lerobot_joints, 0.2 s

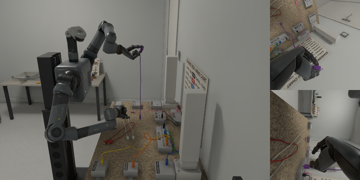R joints -12 43 -28 120 -88 33 52, 399 -19 122, 74 42 -53, -37 91 20, 11, tips 17 27 123, 25 66 125, 6 44 75, -13 40 66. L joints 146 57 -97 118 -110 92 93, 495 63 583, 91 18 37, -33 -23 92, 3, tips 14 -33 123, 24 -58 125, 6 -45 64, -14 -43 56. Torso joints 648. Base. Camera 497 -1399 808, -3 94 -34, 100 3 0
{"right_j1.pos": -11.7, "right_j2.pos": 42.6, "right_j3.pos": -28.2, "right_j4.pos": 120.4, "right_j5.pos": -87.8, "right_j6.pos": 33.3, "right_j7.pos": 52.5, "right_grip.pos": 12, "right_thumb_x.pos": 16.6, "right_thumb_y.pos": 27.2, "right_thumb_z.pos": 123.3, "right_index_x.pos": 25.2, "right_index_y.pos": 65.8, "right_index_z.pos": 125.2, "right_middle_x.pos": 5.6, "right_middle_y.pos": 44.0, "right_middle_z.pos": 75.0, "right_ring_x.pos": -13.1, "right_ring_y.pos": 40.5, "right_ring_z.pos": 66.3, "left_j1.pos": 146.0, "left_j2.pos": 56.9, "left_j3.pos": -97.3, "left_j4.pos": 117.9, "left_j5.pos": -109.8, "left_j6.pos": 91.8, "left_j7.pos": 93.1, "left_grip.pos": 3, "left_thumb_x.pos": 14.4, "left_thumb_y.pos": -32.5, "left_thumb_z.pos": 123.4, "left_index_x.pos": 24.5, "left_index_y.pos": -58.1, "left_index_z.pos": 124.7, "left_middle_x.pos": 5.6, "left_middle_y.pos": -45.0, "left_middle_z.pos": 63.6, "left_ring_x.pos": -13.6, "left_ring_y.pos": -43.1, "left_ring_z.pos": 56.3, "t1.pos": 647.7, "forward.pos": 0.0, "left.pos": 0.0, "turn_left.pos": 0.0}

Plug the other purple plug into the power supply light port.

{"right_j1.pos": -11.4, "right_j2.pos": 42.3, "right_j3.pos": -28.7, "right_j4.pos": 120.4, "right_j5.pos": -89.7, "right_j6.pos": 31.8, "right_j7.pos": 55.0, "right_grip.pos": 15, "right_thumb_x.pos": 16.6, "right_thumb_y.pos": 23.2, "right_thumb_z.pos": 123.3, "right_index_x.pos": 25.2, "right_index_y.pos": 68.8, "right_index_z.pos": 125.2, "right_middle_x.pos": 5.6, "right_middle_y.pos": 44.0, "right_middle_z.pos": 75.1, "right_ring_x.pos": -13.3, "right_ring_y.pos": 40.6, "right_ring_z.pos": 65.8, "left_j1.pos": 146.0, "left_j2.pos": 57.0, "left_j3.pos": -97.3, "left_j4.pos": 117.9, "left_j5.pos": -109.8, "left_j6.pos": 91.8, "left_j7.pos": 93.1, "left_grip.pos": 0, "left_thumb_x.pos": 17.4, "left_thumb_y.pos": -42.3, "left_thumb_z.pos": 120.7, "left_index_x.pos": 23.4, "left_index_y.pos": -48.0, "left_index_z.pos": 121.3, "left_middle_x.pos": 5.6, "left_middle_y.pos": -45.1, "left_middle_z.pos": 63.6, "left_ring_x.pos": -13.5, "left_ring_y.pos": -42.8, "left_ring_z.pos": 56.3, "t1.pos": 647.7, "forward.pos": 0.0, "left.pos": 0.0, "turn_left.pos": 0.0}
